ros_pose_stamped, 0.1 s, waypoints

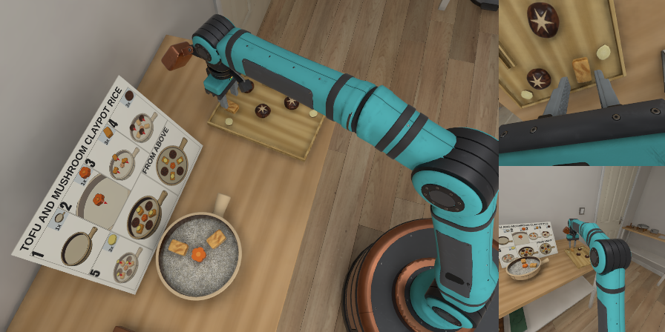R 790 -335 61, 0 0 -100, 33 95 0, 38. Camera 528 192 898, 17 -37 -91, -97 -25 -8
pose: {position: {x: 0.7900, y: -0.3352, z: 0.0614}, orientation: {x: 0.166, y: 0.986, z: 0.001, w: 0.000}}
gripper: {position: 0.0384}

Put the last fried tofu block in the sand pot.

pose: {position: {x: 0.7891, y: -0.3381, z: 0.0350}, orientation: {x: 0.167, y: 0.986, z: 0.001, w: -0.001}}
